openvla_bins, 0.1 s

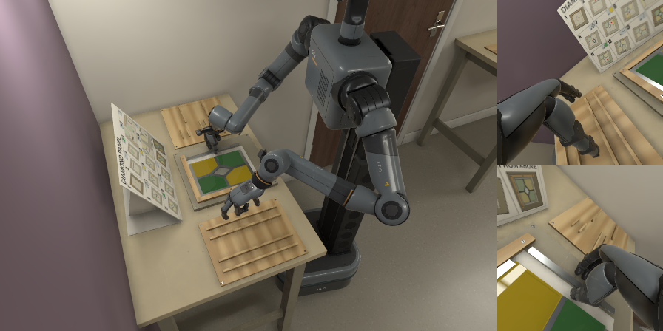R -149 -73 1481, 8 80 60, -42 -52 75, 26, tips 17 26 123, 25 68 125, 6 68 125, -13 40 66. L -24 142 1163, 0 68 73, 93 -28 26, 96, tips 17 10 122, 29 -103 125, 6 -103 124, -13 -40 67. Base. Camera 1061, 0 -68 -73

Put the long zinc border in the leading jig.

127 127 127 120 131 125 72 128 128 128 128 128 128 128 128 128 128 128 128 128 128 128 128 128 128 254 128 128 128 128 128 128 128 128 128 128 128 128 128 128 128
